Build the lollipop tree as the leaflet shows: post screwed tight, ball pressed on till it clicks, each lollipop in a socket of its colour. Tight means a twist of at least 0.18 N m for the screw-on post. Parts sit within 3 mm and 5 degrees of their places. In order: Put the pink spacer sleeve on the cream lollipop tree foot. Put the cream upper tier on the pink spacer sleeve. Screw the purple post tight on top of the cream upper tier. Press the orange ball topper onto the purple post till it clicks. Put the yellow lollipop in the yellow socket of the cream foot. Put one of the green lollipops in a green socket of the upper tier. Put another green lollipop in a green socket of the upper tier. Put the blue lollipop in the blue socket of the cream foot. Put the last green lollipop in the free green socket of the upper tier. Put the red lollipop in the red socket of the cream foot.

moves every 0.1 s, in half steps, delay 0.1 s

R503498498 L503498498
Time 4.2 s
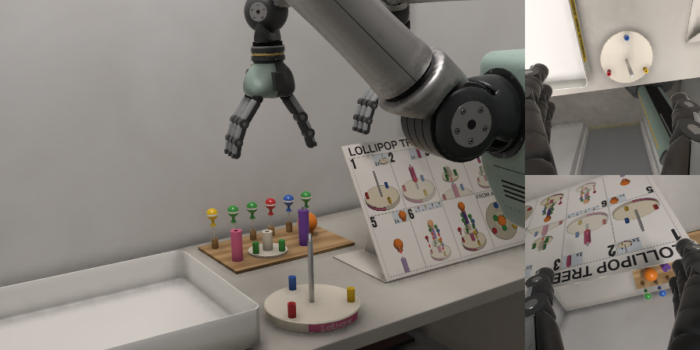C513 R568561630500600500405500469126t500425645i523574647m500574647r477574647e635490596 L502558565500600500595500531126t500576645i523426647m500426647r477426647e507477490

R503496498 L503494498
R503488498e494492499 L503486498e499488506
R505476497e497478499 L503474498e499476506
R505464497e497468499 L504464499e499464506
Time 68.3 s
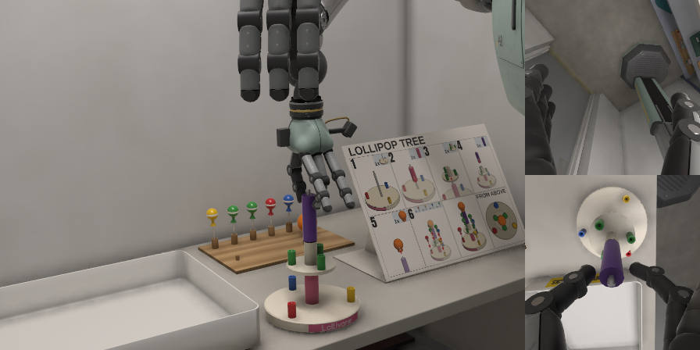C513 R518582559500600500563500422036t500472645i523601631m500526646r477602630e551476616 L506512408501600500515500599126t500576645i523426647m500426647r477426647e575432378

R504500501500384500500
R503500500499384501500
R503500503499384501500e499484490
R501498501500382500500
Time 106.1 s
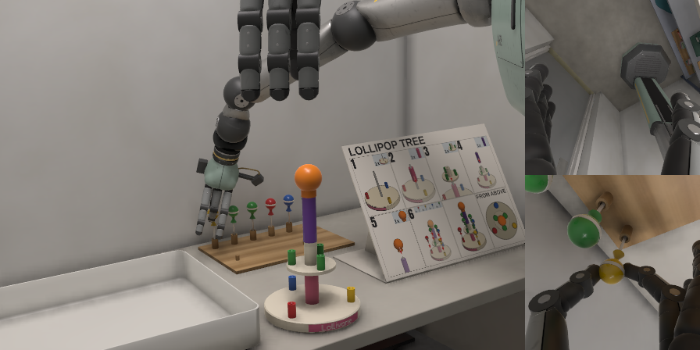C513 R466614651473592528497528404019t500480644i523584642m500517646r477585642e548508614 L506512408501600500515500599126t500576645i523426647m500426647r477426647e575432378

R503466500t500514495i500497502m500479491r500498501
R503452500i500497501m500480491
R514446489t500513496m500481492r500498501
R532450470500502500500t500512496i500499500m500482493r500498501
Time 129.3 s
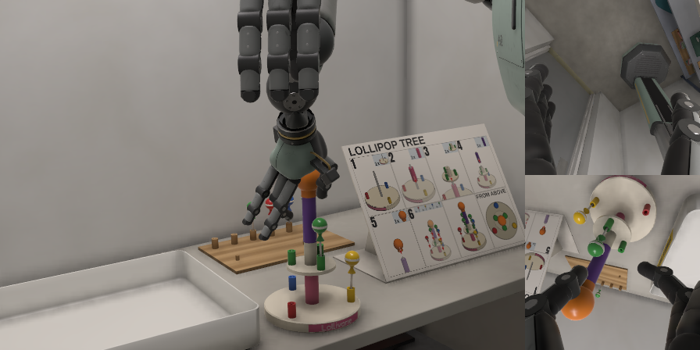C513 R510575537504587548422533447055t500463645i523601631m500535646r477602630e530458550 L506512408500600500515500599126t500576645i523426647m500426647r477426647e575431378

R428490559499464501500i500503497e503492537
R441498585497462500500e505490558
R461500596497462500500r500502498e508492583
R480502601499462501500r500502498e511506612
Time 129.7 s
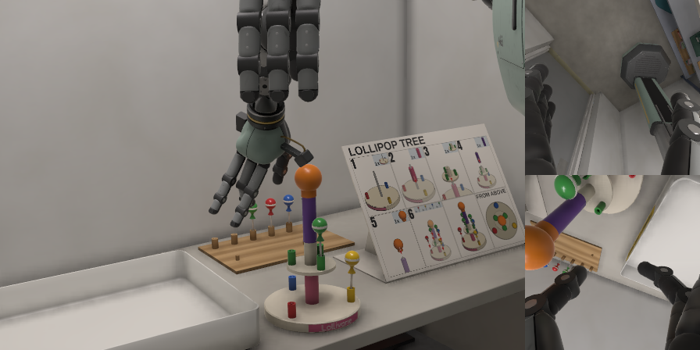C513 R495573550491588546440533427055t500463645i523600631m500535646r477601631e531456563 L506512408501600500515500599126t500576645i523426647m500426647r477426647e575431378

R494508603499462501500e518520627
R499514603499462501500e529530638
R501518602499462501500e542546645
R504524602499462501500e558560647
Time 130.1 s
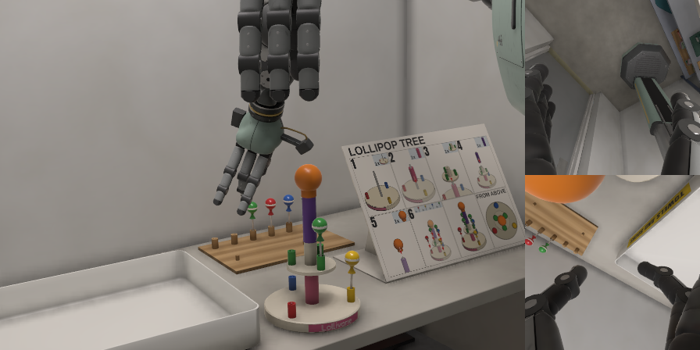C513 R493575572478589540464531412055t500463645i523600631m500535646r477601631e538462593 L506512408500600500515500599126t500576645i523426647m500426647r477426647e575432378

R505528603499462501500e575566641
R505530603499462501500e593576636
R506530602497462500500r500503497e608582624
R506530599497462500500e620578604
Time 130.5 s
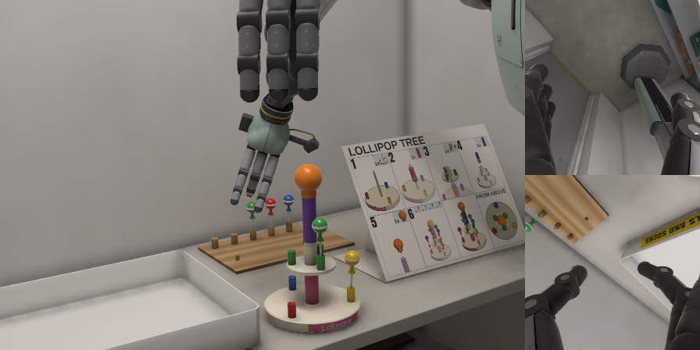C513 R493582594468589531490530405055t500463645i523600631m500535646r477601631e558478623 L506512408501600500515500599126t500576645i523426647m500426647r477426647e575432378

R506530602499462501500e617568581
R505528603500462500500e611554559
R504528602500460500500e591542542
R502530600499460501500e574526528
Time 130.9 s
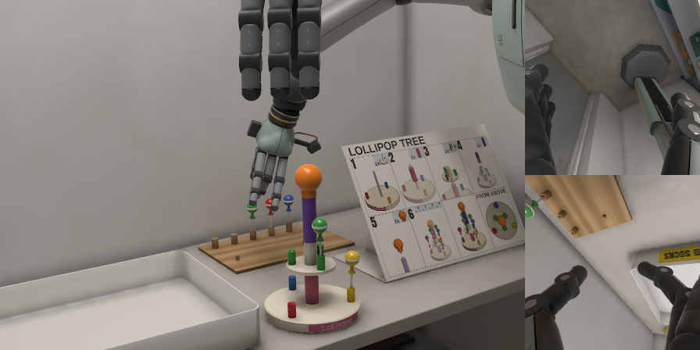C513 R494589617461590520517528406055t500463645i523600631m500535646r477601631e582490636 L507511408500600500515500599126t500576645i523426647m500426647r477426647e575431378

R504528599499462501500e558520518
R504526599500462500500e538522510 Le499498501
R504528599499462499500
R504528599499462499500
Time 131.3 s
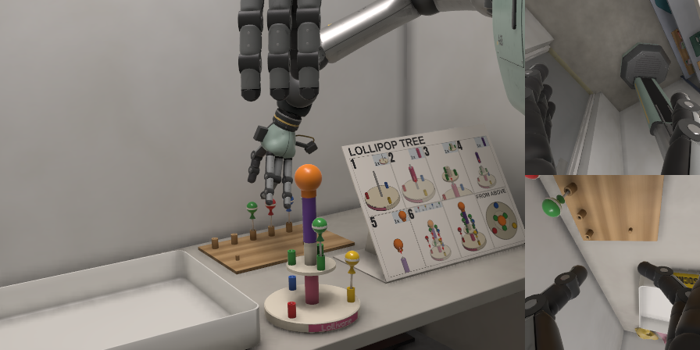C513 R495596639458590507544527414055t500463645i523600631m500535646r477601631e591495639 L506512408500600500515500599126t500576645i523426647m500426647r477426647e575431378

R502528595500462500500
R502530586500468500500
R501528574500478500500
R495528545500488500500
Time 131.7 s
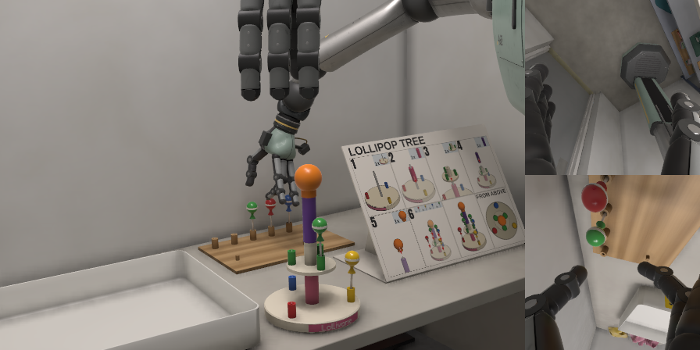C513 R495603659458591495565526428055t500463645i523600631m500535646r477601631e585498637 L506512409500600500515500599126t500576645i523426647m500426647r477426647e575431378

R492526514
R494514500
R500502497
hold
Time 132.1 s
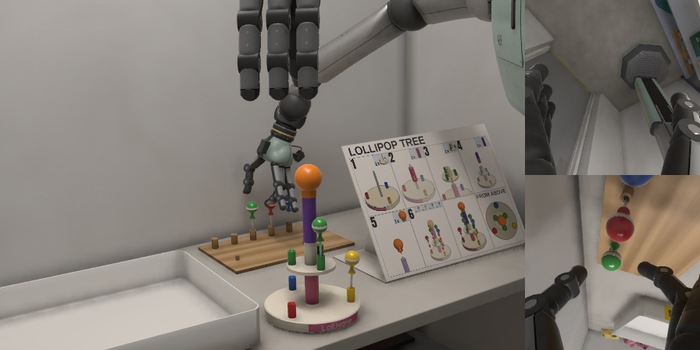C513 R493607663459591493567526430055t500463645i523600631m500535646r477601631e581501636 L506512409501600500515500599126t500576645i523426647m500426647r477426647e575431378

hold
hold
hold
R500496497
